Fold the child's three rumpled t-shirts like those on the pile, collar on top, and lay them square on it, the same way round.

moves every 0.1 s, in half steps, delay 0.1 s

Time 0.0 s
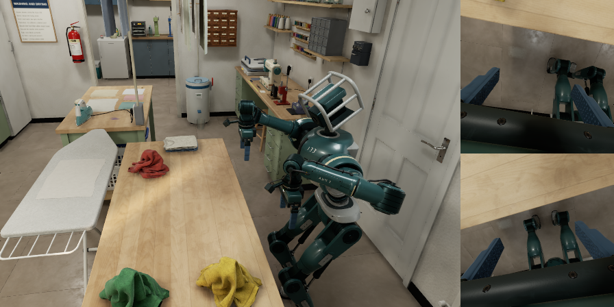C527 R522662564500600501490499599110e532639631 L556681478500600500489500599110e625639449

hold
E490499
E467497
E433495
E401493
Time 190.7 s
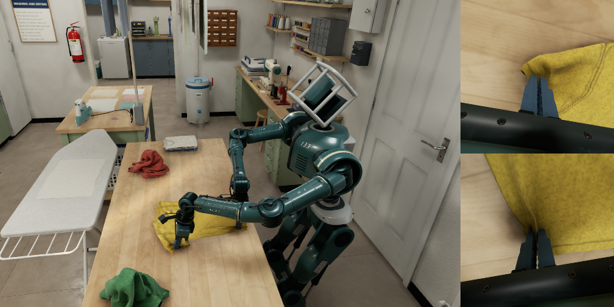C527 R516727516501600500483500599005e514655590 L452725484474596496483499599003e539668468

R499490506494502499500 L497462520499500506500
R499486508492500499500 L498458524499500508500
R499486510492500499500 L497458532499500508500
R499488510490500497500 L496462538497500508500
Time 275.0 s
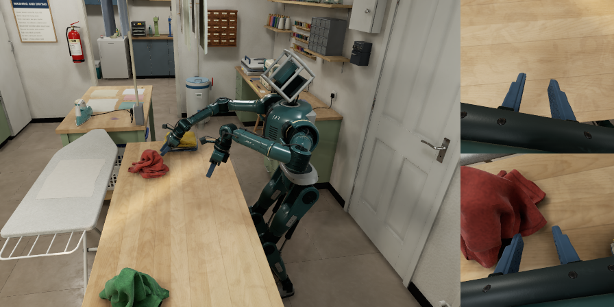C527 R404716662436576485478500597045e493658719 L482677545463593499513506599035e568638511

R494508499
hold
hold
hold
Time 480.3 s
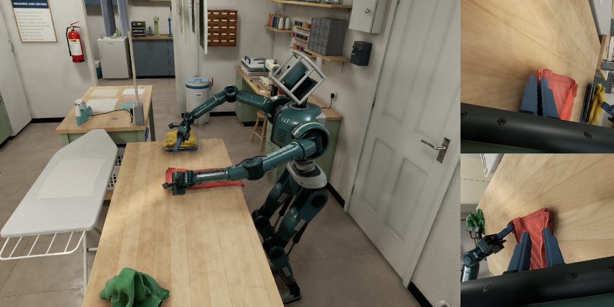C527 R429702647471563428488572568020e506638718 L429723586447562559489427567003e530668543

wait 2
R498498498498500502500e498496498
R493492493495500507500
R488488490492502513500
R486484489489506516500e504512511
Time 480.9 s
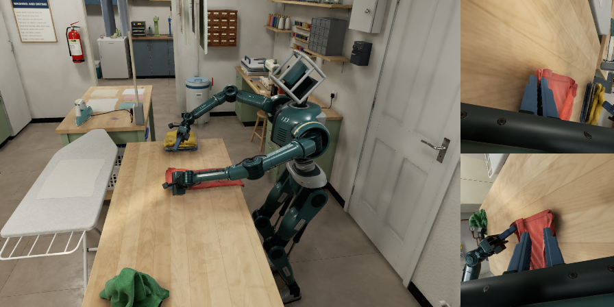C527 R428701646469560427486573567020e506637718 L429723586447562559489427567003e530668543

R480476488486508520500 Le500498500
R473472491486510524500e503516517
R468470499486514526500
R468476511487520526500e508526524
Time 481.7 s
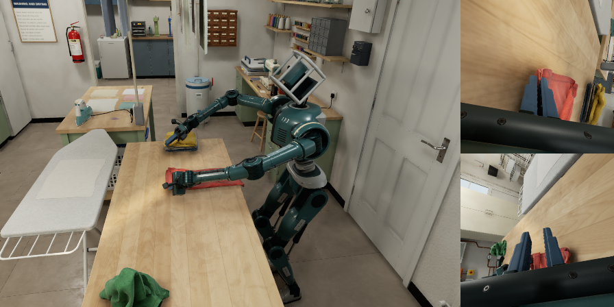C527 R416692649435534432476575561020e509646726 L429723586447562558489427567003e530668543

R486508560515528505500e517524529
R497520564521526497500e519526532 Le499496506
R509534564529522487500e519524530
R517536554532516479500e513516518
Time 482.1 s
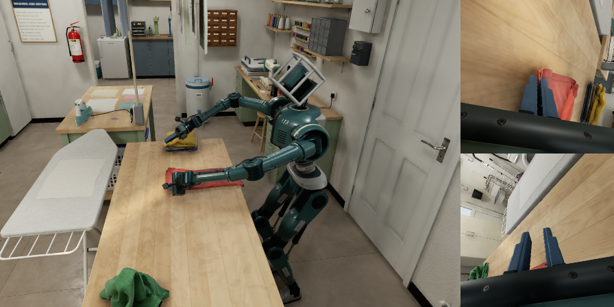C527 R413694662422541452489566575020e512651732 L429722585447562559489427567003e530669542

R511548510535506473500e487508480
R495536459537496472500
R496530428536488469500
R509522424534484469500
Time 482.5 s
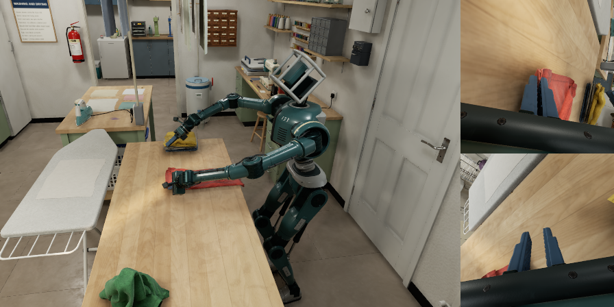C527 R414703661431565468501545589020e510652729 L429723586447562559489427567003e530667543

R521512424527480470500
R528506428523478471500
R532502430518478475500e479482430
R533496439516478478500
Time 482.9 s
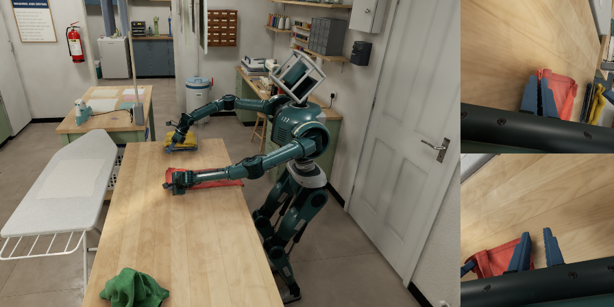C527 R419706646452583474495527596020e503649711 L429723586447562559489427567003e530667543

R531494448511480482500
R527496460506484487500e494488463
R519498473504490490500
R509496485
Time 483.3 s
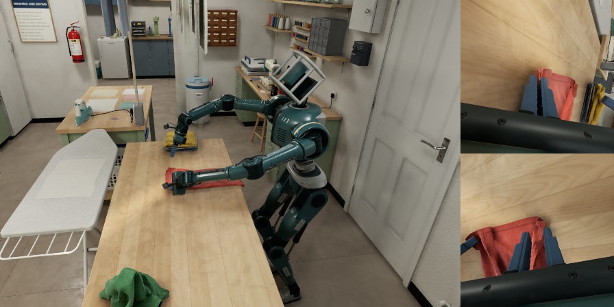C527 R426705636465590475484521597020e500646700 L429723586447562558489427567003e530668543

R503496494500498498500
hold
hold
hold
R498504502502500500503
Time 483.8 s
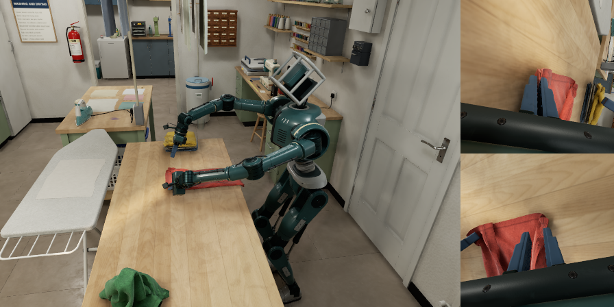C527 R427704635467591475483521596020e500645698 L429723586447562559489427567003e530668543

R494510501
R489520502506500501500
R485528504508500503500
R483540505510500504500
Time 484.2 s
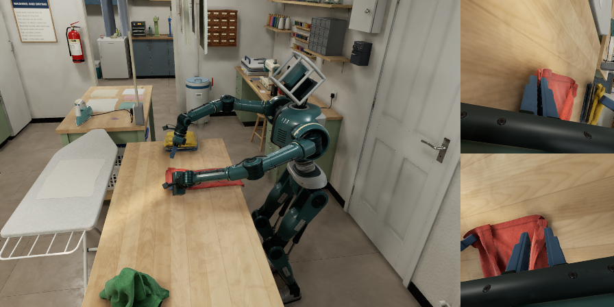C527 R425707635467591477483519597023e500646696 L429723586447562558489427567003e530668543

R481548505512500502500
R484554501512500502500
R488554500512500502500
R494548499510500502500
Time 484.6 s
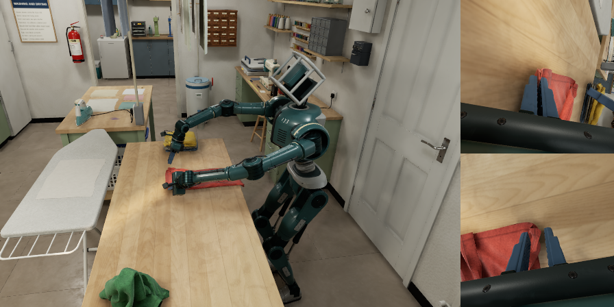C527 R421718636465592485483510598023e499654688 L429723585447562558489427567003e530668543

R496536497508502503500
R498522498
R500514498502500500500
hold
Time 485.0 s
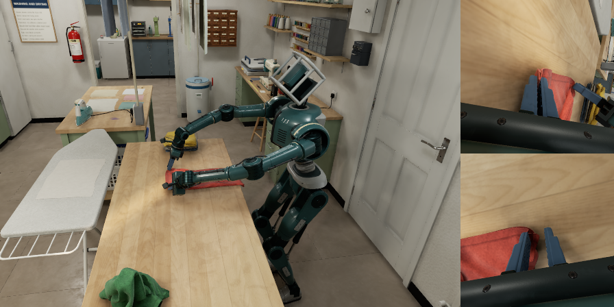C527 R421724635464593489483505598023e500657685 L429723585447562559489427567003e530668543

hold
R500500500
hold
R500500500500500500477
hold
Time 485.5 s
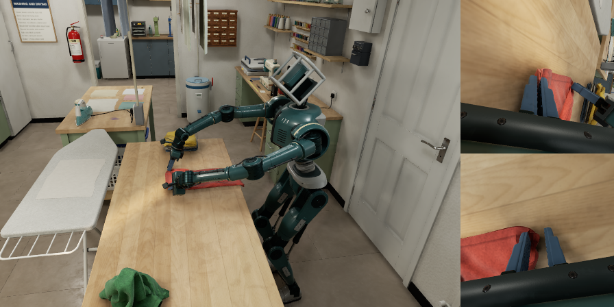C527 R421725635464593489483505598023e500657684 L429723586447562559489427567003e530668543

hold
hold
hold
hold
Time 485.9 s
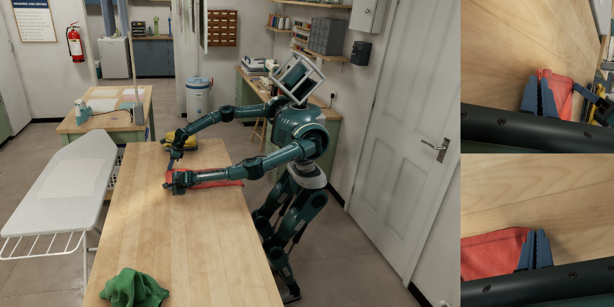C527 R421725635464593489483505598002e500657684 L429723586447562559489427567003e530668543

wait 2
R498496502
R497492504500500502500
R497482506501500504500
R499476504503500507500e498474514
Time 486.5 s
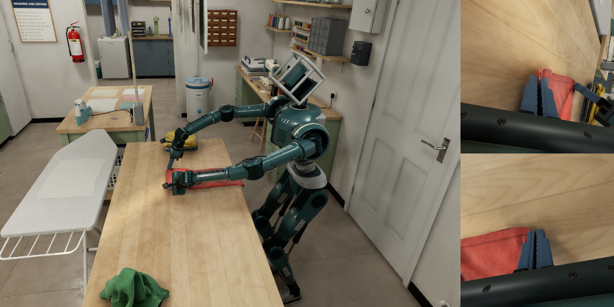C527 R420724636463592490483504598002e500657684 L429723585447562559489427567003e530668543

R503472492511500510500
R503470482518500511500
R503474468522500514500
R504486462522500514500
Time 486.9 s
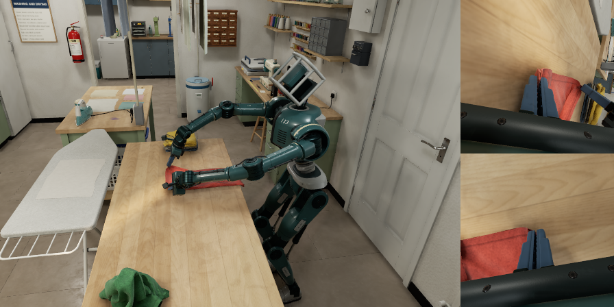C527 R421718634456590498483494598002e500651684 L429723585447562559489427567003e530668542

R507498461524498512500
R507506461526498513500
R509514461528498515500
R506516463526498514500
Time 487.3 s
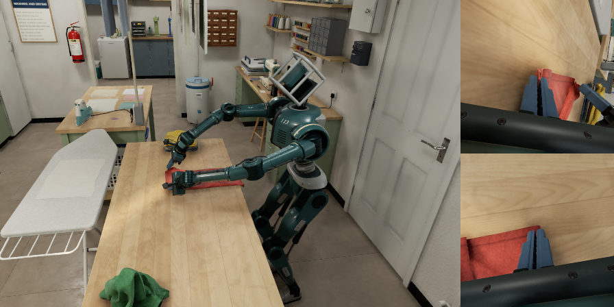C527 R422718625447584513483475595002e501651672 L429723586447562559489427567003e530668542

R506518464526496514500
R506520466526496514500
R505520470522496512500
R504516478519498509500
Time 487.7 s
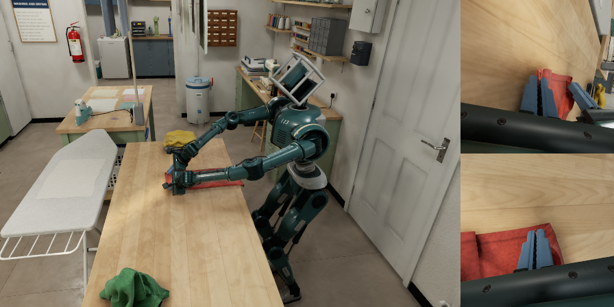C527 R423722618438574526485456588002e507658657 L429723586447562558489427567003e530668542

R504512488511498506500
R503508494506498503500
R500504498504500503500
hold
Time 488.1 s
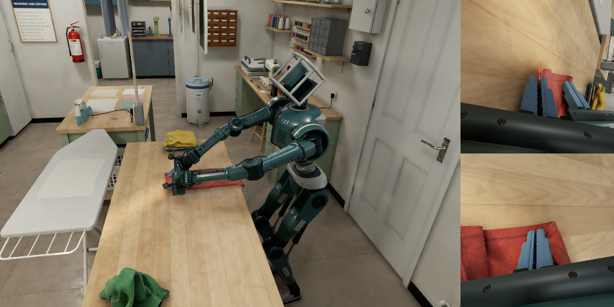C527 R424724616435570531486449585002e512664649 L429723586447562559489427567003e530668542

R500500500500500500500
hold
R500500502
hold
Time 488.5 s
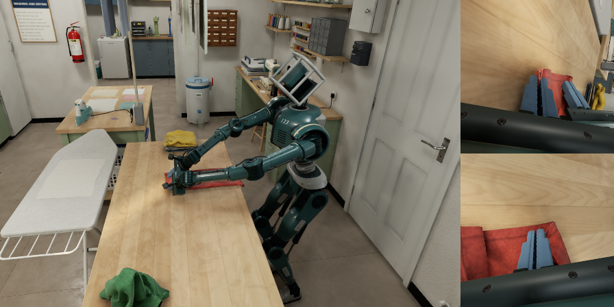C527 R424724616435569531486449585002e512665648 L429723586447562559489427567003e530668542

hold
R498500498498500500500
R497500493492500499500
R496502487484498499500
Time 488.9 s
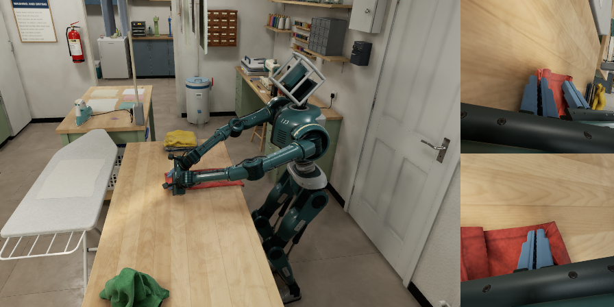C527 R424724616435570530486450585002e512665648 L429723586447562559489427567003e530668542

R494500485480498499500
R494500485482498499500
R496502489488500498500
R499502496494500499500
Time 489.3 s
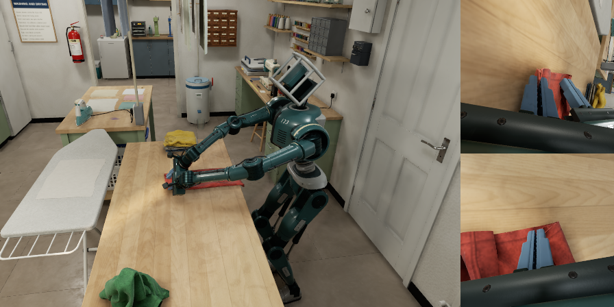C527 R423724613436574521484461591002e510662652 L429723586447562559489427567003e530668542

hold
hold
hold
R500500500500500500516
hold
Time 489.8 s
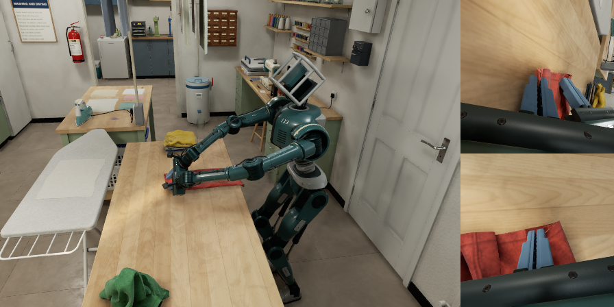C527 R423724612436574519484462591002e509662652 L429723585447562559489427567003e530668542

hold
hold
hold
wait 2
R502494498 Le499494506
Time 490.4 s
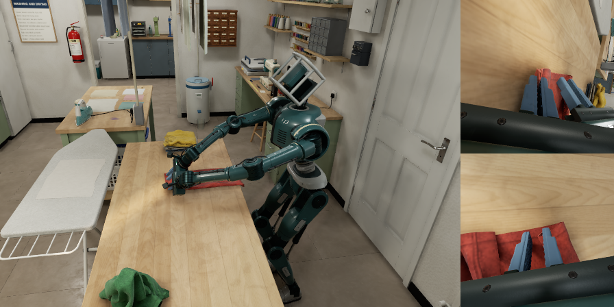C527 R423724612436574519484462591018e509662652 L429723586447562559489427567003e530668542

R505486495496500499500
R512476492490500496500
R517468495487502494500e476464545
R514458500481502491500
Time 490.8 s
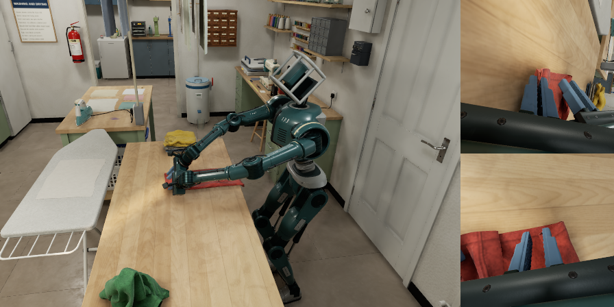C527 R424722611437576517484466592018e508658655 L429723586447562559489427567003e530667543

R511458508476502486500
R507462517474502484500
R506468523475502482500
R502474527475502482500
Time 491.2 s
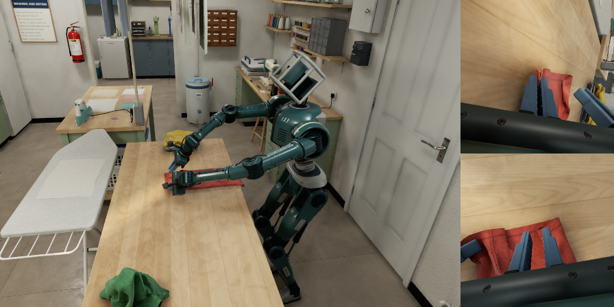C527 R427713613444583506483482597018e503650667 L429723586447562559489427567003e530667543

R499482530474502484500
R499490532474500484500
R501496533475498482500
R498498534477498482500
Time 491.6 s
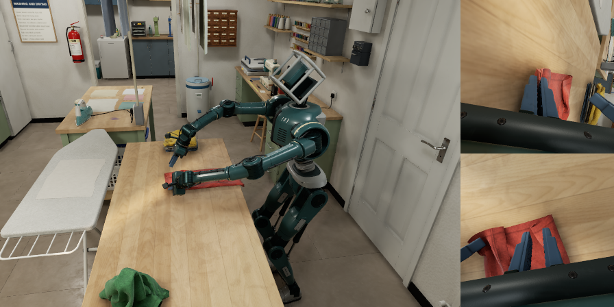C527 R427709619455589490483502598018e500648681 L429723585447562559489427567003e530667543

R496496536477498482500
R496498534480498485500
R497498528484498489500e501504531
R501500518489500492500 Le500502498
